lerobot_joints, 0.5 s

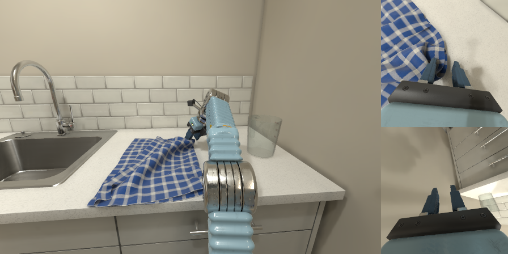R joints -36 10 35 83 -23 69 16, 307 139 990, 37 53 -76, -82 58 0, 30. L joints 35 2 -45 52 -26 77 -142, 49 770 948, -31 53 -79, 86 50 0, 40. Torso joints 253. Camera -20 95 1203, 9 95 -29, 100 -9 0
{"right_j1.pos": -36.5, "right_j2.pos": 9.9, "right_j3.pos": 35.4, "right_j4.pos": 82.9, "right_j5.pos": -23.1, "right_j6.pos": 69.1, "right_j7.pos": 16.0, "right_grip.pos": 32, "left_j1.pos": 35.4, "left_j2.pos": 1.8, "left_j3.pos": -45.3, "left_j4.pos": 52.2, "left_j5.pos": -25.5, "left_j6.pos": 76.5, "left_j7.pos": -141.9, "left_grip.pos": 43, "t1.pos": 253.4}

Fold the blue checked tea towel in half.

{"right_j1.pos": -36.5, "right_j2.pos": 9.9, "right_j3.pos": 35.4, "right_j4.pos": 82.9, "right_j5.pos": -23.1, "right_j6.pos": 69.1, "right_j7.pos": 16.0, "right_grip.pos": 32, "left_j1.pos": 35.1, "left_j2.pos": 1.0, "left_j3.pos": -45.1, "left_j4.pos": 55.4, "left_j5.pos": -25.8, "left_j6.pos": 75.0, "left_j7.pos": -140.8, "left_grip.pos": 43, "t1.pos": 253.3}
